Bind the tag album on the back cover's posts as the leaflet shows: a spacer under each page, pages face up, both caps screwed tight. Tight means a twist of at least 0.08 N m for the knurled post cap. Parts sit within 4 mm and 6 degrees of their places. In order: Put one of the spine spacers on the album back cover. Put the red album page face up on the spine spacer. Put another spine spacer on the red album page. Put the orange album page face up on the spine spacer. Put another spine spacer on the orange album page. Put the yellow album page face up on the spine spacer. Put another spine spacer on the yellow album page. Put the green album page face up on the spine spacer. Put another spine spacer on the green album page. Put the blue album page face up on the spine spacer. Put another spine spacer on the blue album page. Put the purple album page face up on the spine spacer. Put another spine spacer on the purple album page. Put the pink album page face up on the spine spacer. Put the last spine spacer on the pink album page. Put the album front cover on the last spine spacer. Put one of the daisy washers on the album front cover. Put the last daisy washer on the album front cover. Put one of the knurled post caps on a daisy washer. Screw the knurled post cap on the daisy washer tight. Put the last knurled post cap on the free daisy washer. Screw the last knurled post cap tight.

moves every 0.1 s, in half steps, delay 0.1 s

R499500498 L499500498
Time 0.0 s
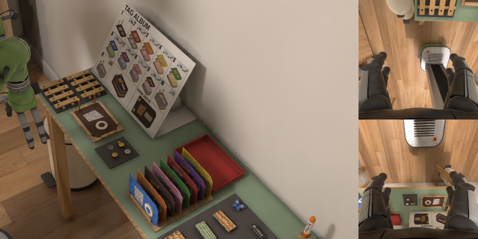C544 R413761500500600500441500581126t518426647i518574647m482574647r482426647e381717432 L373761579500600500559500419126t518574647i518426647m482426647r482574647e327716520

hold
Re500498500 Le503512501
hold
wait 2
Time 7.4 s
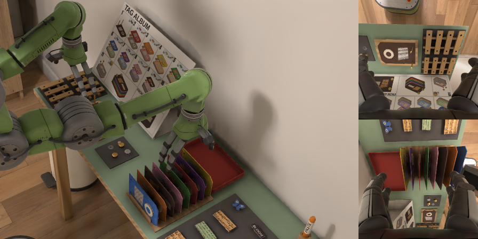C544 R527768489500600500419500441126t518426647i518574647m482574647r482426647e459708453 L435778574500600500441500581126t518600627i518399629m482399629r482601629e378738527

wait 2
L497498499
R497498497
L497498499
R497498499
L497498499
hold
R497504499t500504500i500496500m500496500r500504500 L496502499t500495504i500505503m500505503r500495503
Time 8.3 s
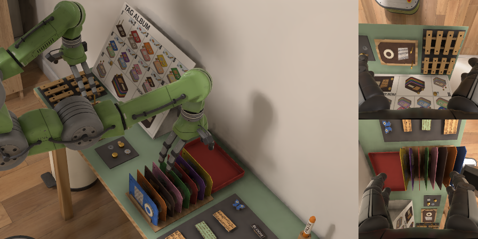C544 R527768489500600500419500441126t518426647i518574647m482574647r482426647e459708453 L435778574500600500441500581126t518600627i518399629m482399629r482601629e378738527

R496514499500498500500t500510500i500490500m500490500r500510500 L493510504t500490509i500511507m500511507r500489507
R494528500t500512500i500488500m500488500r500512500 L488520510t500488510i500513508m500513508r500487508
R494544500t500510500i500489500m500489500r500511500 L482528516t500488509i500512508m500512508r500488508
R496550499t500507500i500489500m500489500r500511500 L480536517t500488509i500510507m500510507r500490507
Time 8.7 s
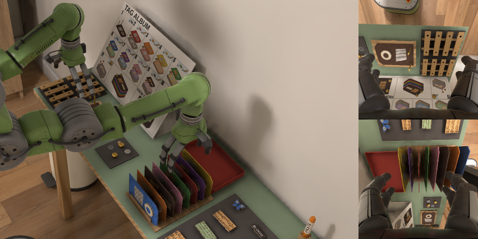C544 R527774489500600500420500441107t518438647i518561647m482561647r482439647e458711453 L433783576500600500441500581126t518589637i518411637m482411637r482589637e377740527

R496540499t500505500i500489500m500489500r500511500 L482538516t500489507i500512508m500512508r500488508
R497524499t500505500i500489500m500489500r500511500 L483540514t500489506i500512507m500512507r500488507
R497512499t500506500i500489500m500489500r500511500 L487540511t500490504i500513505m500513505r500487505
Rt500507500i500489500m500489500r500511500 L490540507i500512503m500512503r500488503
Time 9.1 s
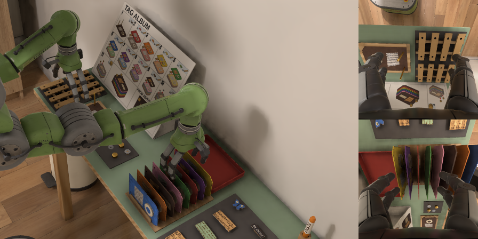C544 R526781489500600500420500441087t518445647i518549647m482548647r482452647e458714453 L430792579500600499441500581126t518575646i518425645m482425645r482575645e375742527

Rt500508500i500489500m500489500r500511500 L493542504t500495501i500510501m500510501r500490501
Rt500509500i500489500m500489500r500511500 L494540502t500496500i500512500m500512500r500488500
Rt500509500i500488500m500488500r500512500 L496532501t500495500i500512500m500512500r500488500
Rt500509500i500488500m500488500r500512500 L498520501t500493500i500512500m500512500r500488500
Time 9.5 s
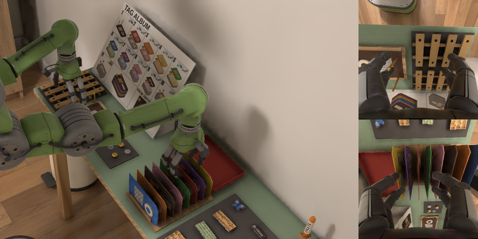C544 R526781489500600500420500441061t518457647i518534647m482534647r482466647e458714453 L429801580500600500441500581109t518567647i518441647m482441647r482559647e374743526

Rt500509500i500487500m500487500r500513500 L498508501t500490500i500512500m500512500r500488500
Rt500512500i500487500m500487500r500513500 L497502499t500490500i500512500m500512500r500488500
Rt500512500i500487500m500487500r500513500 Lt500491500i500512500m500512500r500488500
Rt500513499i500488499m500488499r500512499 Lt500491500i500512500m500512500r500488500
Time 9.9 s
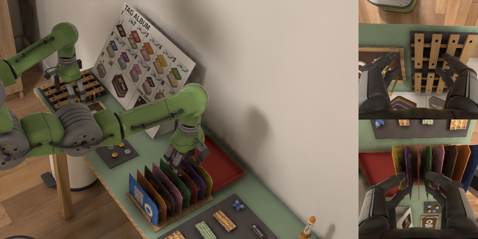C544 R526781489500600500420500441032t518471647i518519647m482519647r482481647e458714453 L429802580500600500441500581083t518555647i518455647m482455647r482545647e374744526

Rt500513499i500494499m500493499r500507499 Lt500491500i500512500m500512500r500488500
Rt500513500i500495500m500495500r500505500 Lt500490500i500512500m500512500r500488500
Rt500509500i500499500m500499500r500501500 Lt500490500i500512500m500512500r500488500
Rt500504499i500490497m500490497r500510497 Lt500490500i500512500m500512500r500488500
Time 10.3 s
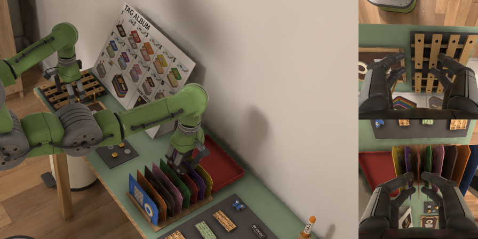C544 R526781489500600500420500441013t518484647i518513647m482513647r482487647e458714453 L429802580500600500441500581061t518544647i518468647m482468647r482533647e374744526

Rt500501500i500499500m500499500r500501500 Lt500490500i500512500m500512500r500488500
Rt500503499i500497499m500497499r500503499 Lt500488500i500511500m500511500r500489500
Rt500509497i500491496m500491496r500509496 Lt500488500i500505500m500505500r500495500
Rt500502501i500502501m500502501r500498501 Lt500488500i500504500m500504500r500496500
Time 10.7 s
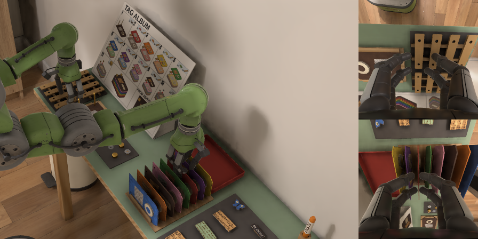C544 R526780489500600500420500441000t518490645i518506644m482507644r482493644e458714453 L429802580500600500441500581033t518529647i518480647m482480647r482520647e374744526

Rt500502500i500497499m500497499r500503499 Lt500488500
Rt500497502i500506503m500505502r500495502 Lt500495498i500510497m500510497r500490497
Lt500498500i500501500m500501500r500499500
Lt500497499i500502499m500502499r500498499
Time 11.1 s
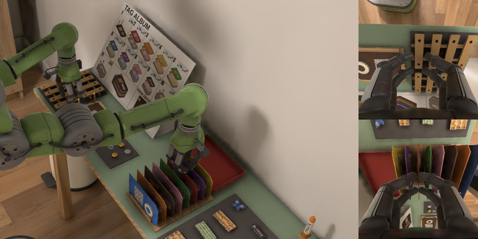C544 R526781489500600500420500441006t518488647i518510647m482510646r482490646e458714453 L429802580500600500441500581020t518521646i518485646m482485646r482515646e374744526

Lt500490498i500509497m500509497r500491497
Ri500501500 Lt500498500i500497501m500497501r500503501
hold
hold
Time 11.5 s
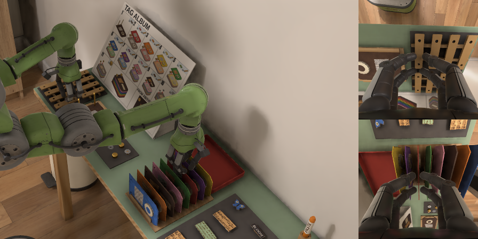C544 R526781489500600500420500441008t518488647i518512647m482511646r482489646e458714453 L429802580500600500441500581018t518518646i518484646m482484646r482516646e374744526

R497508499 L497504499t500504501i500495501m500495501r500505501
R497518499 L499510498i500497500m500497500r500503500
R497522499 L500514500
R497522499 L500514500
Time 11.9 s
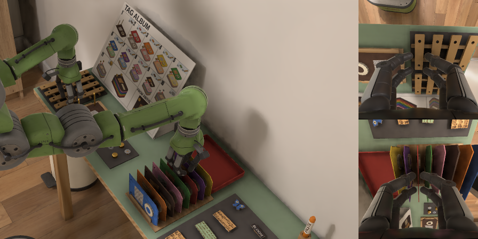C544 R526784489500600500420500441008t518488647i518512647m482511646r482489646e458715453 L429804580500600500441500581024t518521647i518480647m482480647r482520647e374744526

R497522499 L497512499
R499518498 L499512498
R497508499 L501512496
L501508496
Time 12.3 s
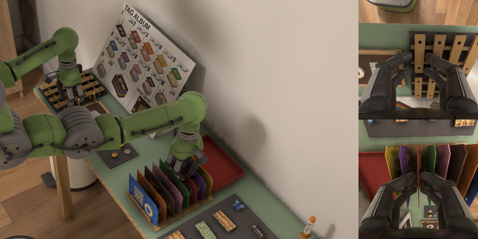C544 R526788489500600500420500441008t518488647i518512647m482511646r482489646e458716453 L429807580500600500441500581025t518521647i518480647m482480647r482520647e374744526

hold
L499500498
Rt500503500i500497500m500498500r500502500 Lt500497500i500503500m500503500r500497500
Rt500505500i500495500m500495500r500505500 L499498498t500495500i500505500m500505500r500495500
Rt500505500i500495500 Lt500495500
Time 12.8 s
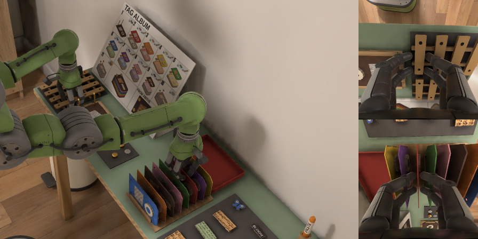C544 R526788489500600500420500441004t518490647i518510647m482510647r482490647e458717453 L429808580500600500441500581020t518518647i518482647m482482647r482518647e374744526

Rt500505500i500495500m500495500r500505500 Lt500495500i500505500m500505500r500495500
Rt500502499i500496499m500497499r500503499 Lt500497498i500505498m500505498r500495498
Rt500507496i500489494m500490495r500510495 Lt500492496i500512495m500512495r500488495
Rt500512493i500482489m500483490r500517490 Lt500487494i500519491m500519491r500481491
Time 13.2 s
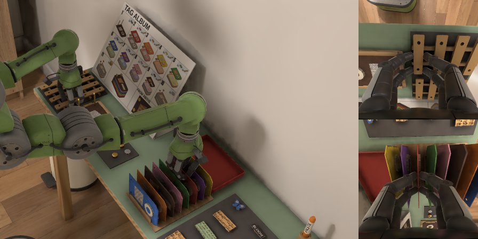C544 R526788489500600500420500441000t518493647i518508647m482508647r482492647e458717453 L429808580500600500441500581017t518516647i518484647m482484647r482516647e374744526

Rt500513493i500481489m500481490r500519490 Li500519492
Ri500482491m500482491r500518491 Li500518492
Rr500517491
hold
hold
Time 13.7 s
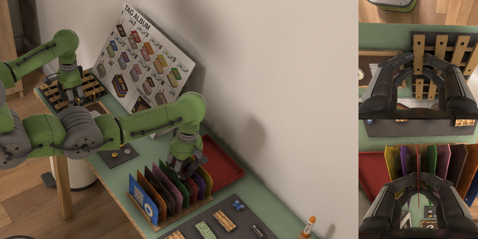C544 R526788489500600500420500441000t518494646i518506646m482506646r482494646e458717453 L429808580500600500441500581014t518516646i518485646m482485646r482515646e374744526

R499486498 L497488499
R500470500 L498474501
R497450499 L498458501
R496430499e501468502 L499442498e503498503
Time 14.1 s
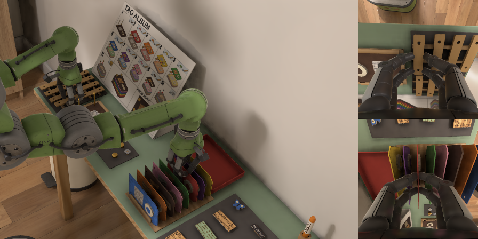C544 R526780489500600500420500441000t518494646i518506646m482506646r482494646e458715453 L429801580500600500441500581014t518516646i518485646m482485646r482515646e374744526

R492414507 L508426498
R483410520 L518420498
R466432544 L541440497
R450456568498500501500 L561468495
